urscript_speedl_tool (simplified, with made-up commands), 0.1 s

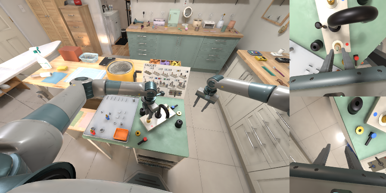R 417 659 472, 0 100 0, -73 0 69, 54. L 29 651 399, 0 100 0, 54 0 -84, 28. Base. Head 10 48. Camera 777, 0 75 67, 100 0 0

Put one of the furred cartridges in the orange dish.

right: speedl(in_tool([0.000, 0.000, 0.000, 0.00, 0.00, 0.00]), a=5)
right: rq_move(148)
left: speedl(in_tool([0.002, -0.001, 0.038, 0.00, 0.00, 0.00]), a=5)
left: rq_move(198)
set_base([0.000, 0.000, 0.00])
set_head([0.00, 0.00])
